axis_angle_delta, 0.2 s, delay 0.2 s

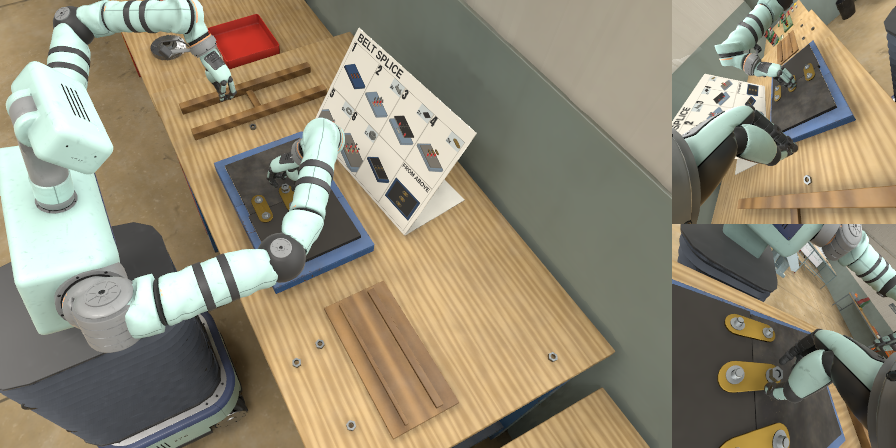R 518 16 914, 0 0 -100, -77 64 0, 19, tips 12 18 104, 13 62 105, 5 37 62. L 470 271 1004, -1 1 -100, -42 91 1, 0, tips 11 -40 102, 18 -37 104, 3 -41 105. Base. Camera 290 -717 1887, 25 50 -83, 90 -44 0

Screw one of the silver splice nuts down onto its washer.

right position: 0.0 0.0 0.0; rotation: -0.75 0.35 -0.56 0.1; gripper: 1.3; thumb: 0.0 0.5 0.0; index: 0.0 -0.3 0.0; middle: 0.0 0.0 0.0
left position: 0.0 0.0 0.0; thumb: 0.4 -0.7 -0.3; index: -0.1 0.4 -0.2; middle: 0.1 0.4 -0.2
base: 0.0 0.0 0.0
